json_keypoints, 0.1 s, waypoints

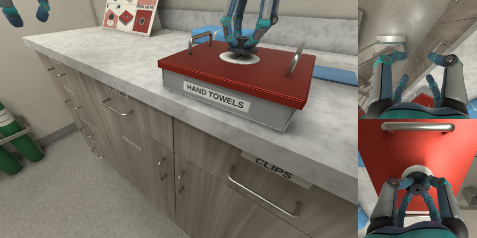R 494 -127 95, 0 0 -100, -15 99 0, 23, tips 0 -19 123, 19 0 122, 0 18 123, -18 0 123. L 459 269 139, 0 0 -100, 72 69 0, 60, tips 0 37 123, 37 0 123, 0 -37 123, -37 0 123. Base. Head 0 39. Camera 162 0 166, 78 0 -63, 0 -100 0
{"right": {"points": [493.5, -126.8, 215.1, 497.0, -148.1, 95.1, 490.3, -105.2, 95.1], "thumb": [0.0, -18.9, 122.8], "index": [19.1, 0.0, 122.3], "middle": [0.0, 18.0, 122.8], "ring": [-18.0, 0.0, 122.8]}, "left": {"points": [459.4, 269.7, 259.4, 487.9, 296.9, 139.2, 430.3, 241.6, 139.6], "thumb": [0.0, 36.5, 123.2], "index": [36.9, 0.0, 123.3], "middle": [0.0, -36.7, 123.3], "ring": [-36.8, 0.0, 123.0]}, "base": [0.0, 0.0, 0.000], "head": [0.001, 0.680]}

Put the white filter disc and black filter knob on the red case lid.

{"right": {"points": [493.2, -126.0, 208.7, 495.7, -140.7, 88.8, 491.3, -112.4, 88.6], "thumb": [0.0, -6.7, 117.5], "index": [3.0, 0.0, 114.2], "middle": [0.0, -0.2, 113.7], "ring": [0.2, 0.0, 113.7]}, "left": {"points": [459.8, 269.8, 259.4, 487.6, 297.5, 139.2, 430.6, 241.3, 139.7], "thumb": [0.0, 36.8, 122.6], "index": [36.3, 0.0, 123.2], "middle": [0.0, -36.8, 123.2], "ring": [-36.9, 0.0, 122.9]}, "base": [-1.1, 0.0, 0.001], "head": [0.008, 0.677]}
